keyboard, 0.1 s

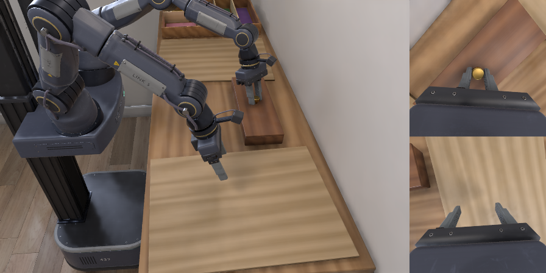R 39 646 607, 34 94 0, -2 0 -100, 81. L 171 691 957, 19 96 -22, -73 -1 -68, 28. Base. Camera 750, -1 67 74, 100 1 0

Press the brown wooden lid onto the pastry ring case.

L> f3 w1 x12
